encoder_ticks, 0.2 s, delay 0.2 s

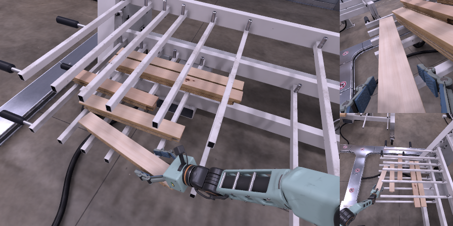R joints -52 45 4 104 143 29 19, 370 626 40, 20 82 -54, 97 -24 0, 94. Torso joints 20. Camera 27 466 744, 63 19 -75, 36 -93 7
1461,2563,2090,3230,3676,2376,2265,94,20

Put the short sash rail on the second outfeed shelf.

1448,2620,2106,3123,3659,2314,2290,94,20
